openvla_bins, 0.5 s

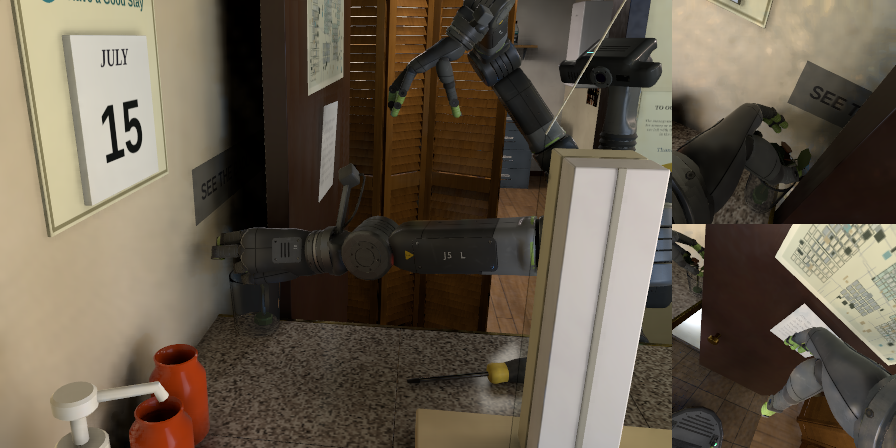R 171 -217 1107, 0 95 31, -99 -4 13, 96, tips 15 -12 123, 21 106 124, 4 106 125, -13 107 122, -28 104 102. L -135 41 880, -47 16 87, 88 6 47, 65, tips 15 -6 124, 24 -86 125, 7 -86 125, -10 -40 66, -22 -39 60. Camera 1522, 0 -95 -31

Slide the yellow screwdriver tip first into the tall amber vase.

128 128 128 128 128 128 255 128 128 128 128 128 128 128 128 128 128 128 128 128 128 128 137 122 110 128 128 128 168 128 128 128 128 128 128 128 128 128 128 128 128 128 128 128
